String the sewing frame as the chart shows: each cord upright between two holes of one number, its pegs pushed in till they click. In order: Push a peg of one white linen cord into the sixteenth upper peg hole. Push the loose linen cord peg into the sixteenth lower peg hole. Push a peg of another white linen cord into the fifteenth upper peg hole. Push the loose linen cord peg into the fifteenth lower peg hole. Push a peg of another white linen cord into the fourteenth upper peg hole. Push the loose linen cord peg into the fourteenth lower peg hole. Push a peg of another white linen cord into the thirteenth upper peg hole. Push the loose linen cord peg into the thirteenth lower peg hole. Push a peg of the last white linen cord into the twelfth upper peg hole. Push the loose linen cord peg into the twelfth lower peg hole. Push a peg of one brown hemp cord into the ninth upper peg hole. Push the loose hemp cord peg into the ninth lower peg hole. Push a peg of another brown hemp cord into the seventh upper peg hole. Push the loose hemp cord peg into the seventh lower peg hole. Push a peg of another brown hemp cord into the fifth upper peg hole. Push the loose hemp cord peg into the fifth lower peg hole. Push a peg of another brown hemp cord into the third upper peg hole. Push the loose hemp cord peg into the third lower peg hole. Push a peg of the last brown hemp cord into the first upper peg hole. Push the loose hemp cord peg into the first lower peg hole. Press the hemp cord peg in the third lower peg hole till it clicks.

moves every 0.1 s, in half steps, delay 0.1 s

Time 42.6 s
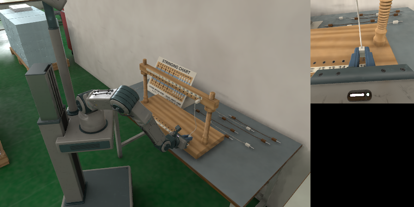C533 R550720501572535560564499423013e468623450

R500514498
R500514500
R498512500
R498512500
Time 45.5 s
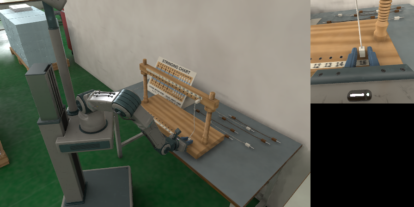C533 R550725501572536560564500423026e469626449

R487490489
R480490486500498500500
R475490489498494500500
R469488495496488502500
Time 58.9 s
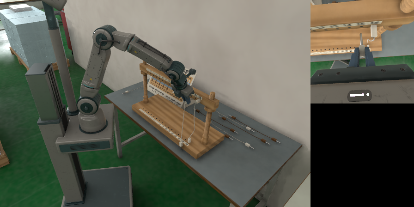C533 R542661505533590527564499423013e443576510

hold
hold
hold
hold
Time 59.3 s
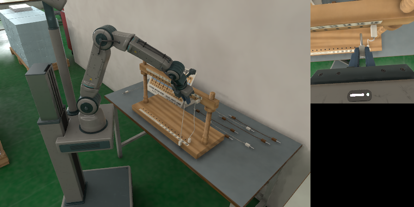C533 R542661505533590527564499423013e443576510

hold
hold
hold
hold
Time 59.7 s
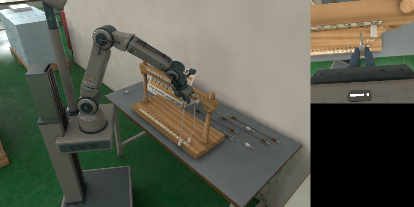C533 R542661505533590527564499423013e443576510

R502500500500502502500
R506498499
R510498501500502502500
R510498503
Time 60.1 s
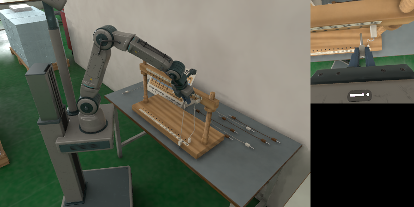C533 R542661505533591526564500423013e444576510

R509500507
R509498507
R509498507
R507500505
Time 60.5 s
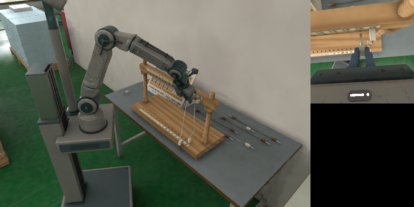C533 R545660506532591526563500422013e445577511

R505500506
R505500506
R505500506
R507500505
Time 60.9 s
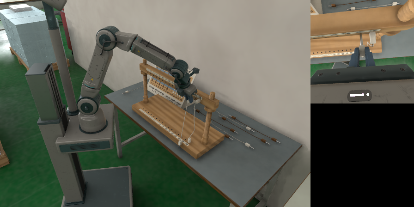C533 R546660507532591526563500422013e446577511

R509498507
R511498507
R513498509
R511498507
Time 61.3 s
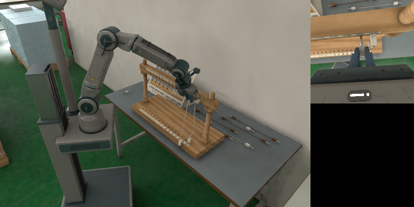C533 R547661508531591526563500423013e448578511

R511498507
R513496507
R513496507
R511496507
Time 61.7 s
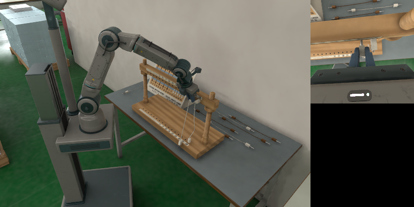C533 R549661510532591526563500423013e449578512

R511496509
R513496509
R515496510
R515496510
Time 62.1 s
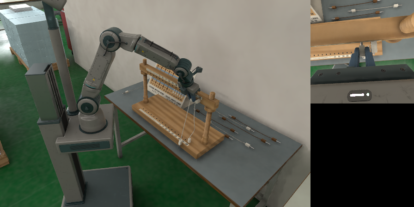C533 R550661511531591526563500423013e451579512

R513496509
hold
hold
R504496502
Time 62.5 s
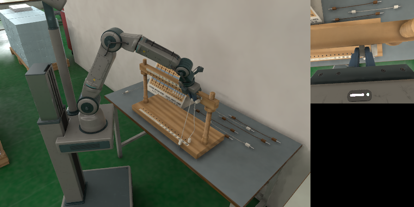C533 R551661512531591526563500423013e451579513

R502496498
R500496496
R497496494
hold
hold
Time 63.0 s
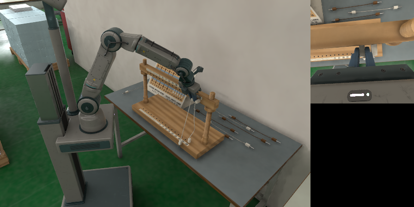C533 R551661512532591526563500423013e451579512

R498496496
R498498496500500500514
R500498498500500500507
R500500502
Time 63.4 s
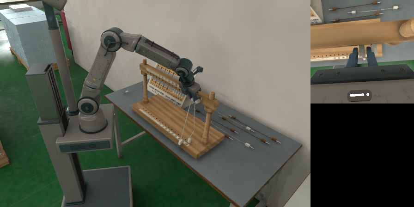C533 R551661511532591526563500423027e451579512

R500500500
R496496496
R489492491
R484492486
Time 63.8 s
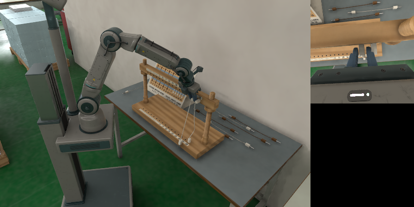C533 R550660511532591526563500423020e450579512

R475494479502500500500
R467500472504500498500
R460510466505500493500
R456520467507500491500
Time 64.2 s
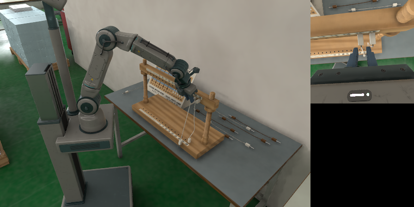C533 R544660505534590528563501423020e444576510

R454532469509500489500
R458542470509500489500
R467552476511500487500
R473560479511500487500
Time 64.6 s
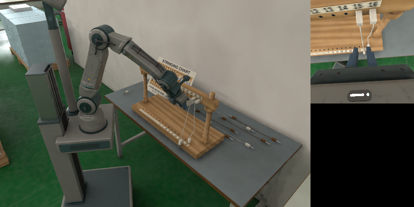C533 R536669499542584534563500423020e440575506

R480564480511500487500
R482564482513500487500
R484566484512500485500
R484568486512500485500
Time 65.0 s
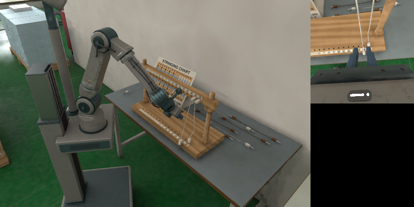C533 R532681496549577541563501423020e443576502

R487568487511500487500
R489568491511498487500
R489570491510498485500
R491570493510500485500
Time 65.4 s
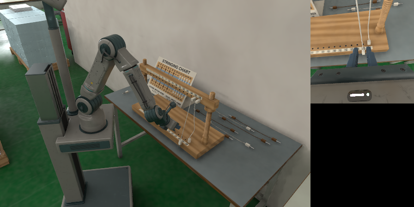C533 R529697493557567548564500423020e455584491

R495570494511500487500
R500570498511500487500
R502570504511500489500
R503568510509500489500
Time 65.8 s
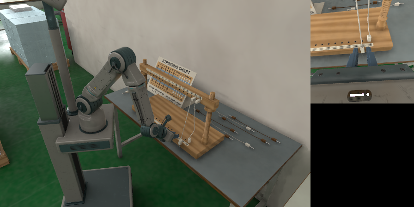C533 R529712493563557552564501423020e467596481

R507562511507500491500
R509552509505500491500
R509536507503500494500
R507522505
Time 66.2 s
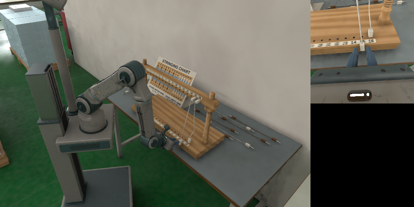C533 R530722495566552555564500423020e474605476

R504510502502500500500
R502504502
hold
hold
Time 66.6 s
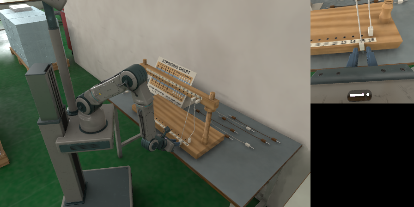C533 R531724495566551555564501423020e476609474

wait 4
R502502502500500498504
R504504504
R509506507
R513508511
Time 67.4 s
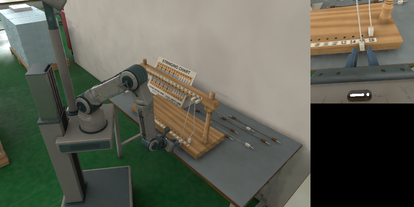C533 R531725495566550555564500423024e476609474

R516510514
R516512516
R513512513502500498500
R511512511
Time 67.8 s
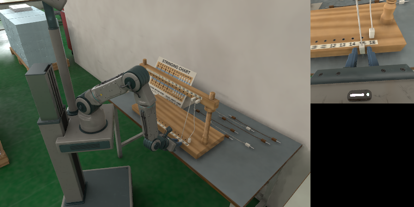C533 R535727499566550555564500423024e479612475

R509508507
R507504505
hold
hold
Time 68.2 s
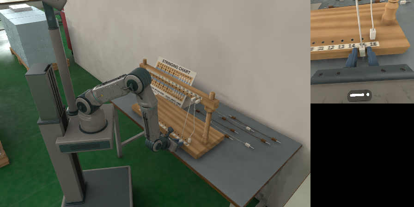C533 R537728500567549556564500423024e480613475

hold
R500500500500500500476
hold
hold
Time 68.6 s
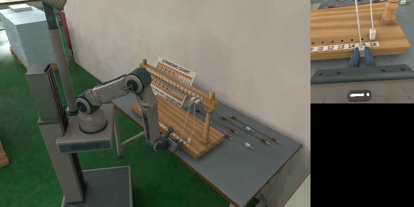C533 R537728500567549556564500423013e480613475

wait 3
R500496500
R500492500502500498500
R500484500504500496500
R502476500505500493500
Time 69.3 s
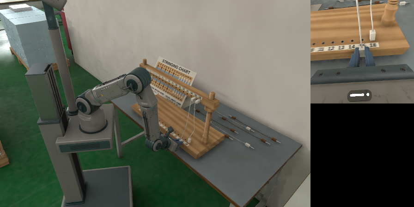C533 R537727500567548556564500423013e480613475

R502466500507500489500
R502460500509500487500
R504460502509500489500
R507466507507500491500
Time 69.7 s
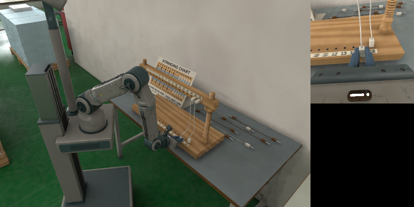C533 R537720500571540558564499423013e478611474

R511478511505500493500
R518486514504500496500
R522490518
R522492518
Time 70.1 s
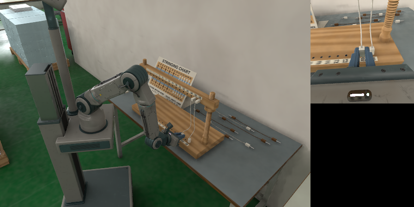C533 R540716502572535560564500423013e477610474

R520496518
R520498516
R515498512
R511498507
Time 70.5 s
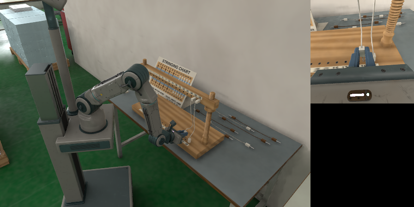C533 R545715506572535560564499423013e478610477

R506498503
hold
hold
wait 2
R498504502
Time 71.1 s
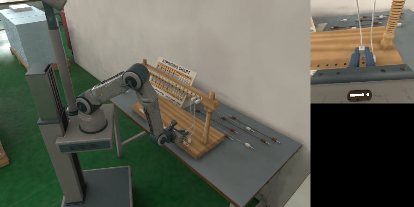C533 R545715507572535560564499423013e478610477

R498508502
R500508502
R500508500
R500508500
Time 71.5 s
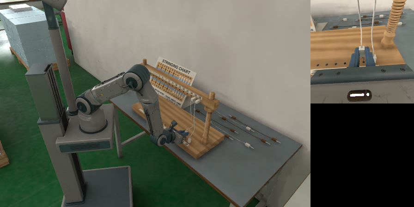C533 R545716507572535560564499423013e479611477

R500508500
R500508500
R500508500
R500506500
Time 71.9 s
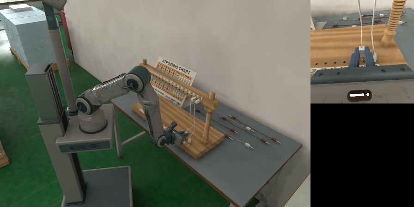C533 R545718507572535560564499423013e480612477

R500506500
R500508498
R500510498
R500512500
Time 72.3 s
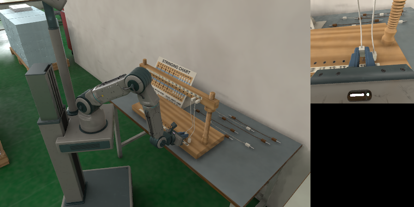C533 R545719507572535560564499423013e481613476

R500512500500500502500
R500512500
R500514500
R500514500
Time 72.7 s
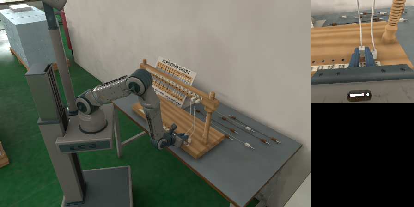C533 R545722507572535560564500423013e482615476

R500512500
R500514500
R500514500
R500514500
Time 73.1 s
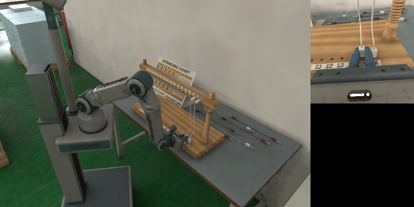C533 R545723507572535560564500423013e483617475

R500514500
R500514500
R500512500
hold
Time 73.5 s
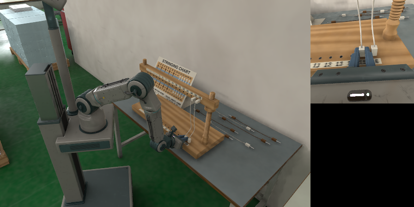C533 R545725507572535560564500423013e484619475

hold
R500504500
R500502500
R500498502
hold
R500496502
hold
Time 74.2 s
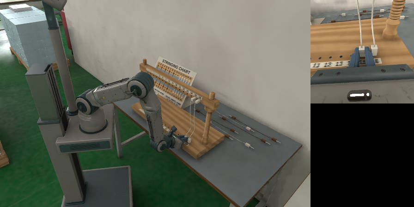C533 R545725507572535560564500423013e484619475

hold
R500498500500500500514
R500498500500500500507
R496500496
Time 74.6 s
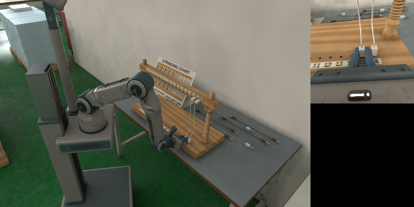C533 R545725507572536559564500423027e483618475

R493500493
R489496489
R483492488
R472490487498498502500
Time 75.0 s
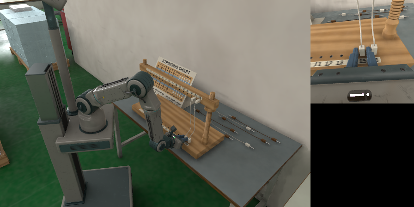C533 R544724506572536560564500423020e482617474

R465488490494494505500
R456484501491490507500
R449484514487484511500
R443484527484480516500
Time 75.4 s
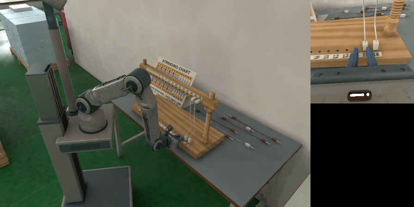C533 R536722505567541561568499426020e478610476

R437486531482476518500
R436486537480474518500
R436486541480472516500
R439486549479470514500
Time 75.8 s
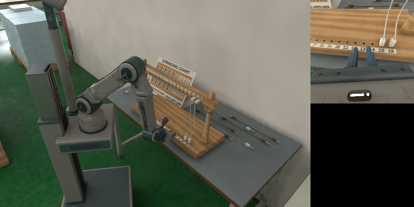C533 R523718511551557564579499439020e472598485

R440490555481470512500
R440490561483468510500
R439490565483468508500
R441490567483468506500
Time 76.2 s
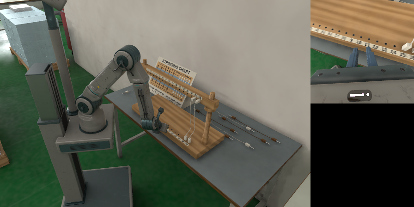C533 R510716523531569565591498458020e466590495

R441490569483466506500
R443490569483466508500
R441492569483466506500
R441494565484466504500
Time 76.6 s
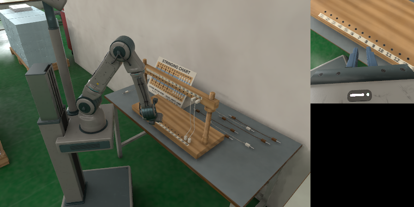C533 R497714537513579561598499481020e460584506

R440494561484466502500
R444496559486466500500
R446498560488466497500
R448498558490466497500
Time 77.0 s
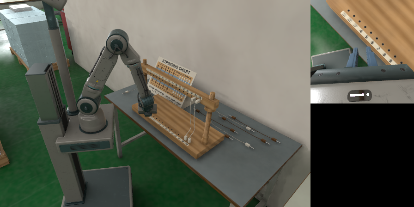C533 R485713550498585553600498506020e454581515

R448498558490464497500
R446498558488464497500
R446496558488464497500
R446496558488464497500
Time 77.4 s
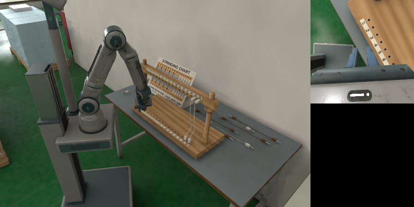C533 R474713562488589544595497532020e449579523

R448498560490466497500
R450500560490466497500
R450500558490464497500
R450500560492464497500
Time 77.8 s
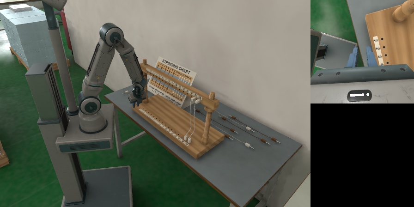C533 R463713575480593532583499555020e444579533

R451502562494464497500
R453504566496464496500
R455506567498464496500
R454506572500464496500
